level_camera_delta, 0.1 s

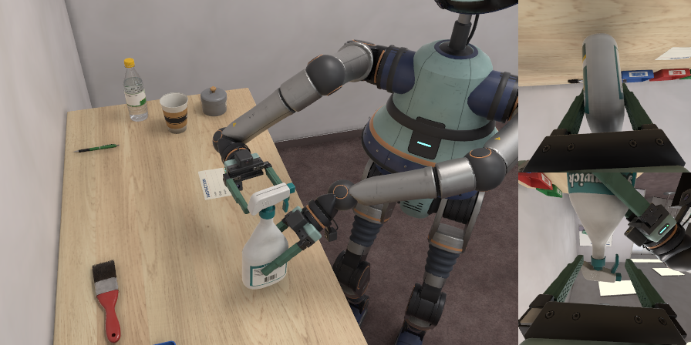R 14 728 759, 40 0 -92, 92 0 40, 80. L 5 862 715, -78 53 -34, 40 0 -92, 56. Camera 969, 0 65 76, 100 0 0

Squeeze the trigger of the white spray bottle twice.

R511500476500500500500 L501498500500500500490
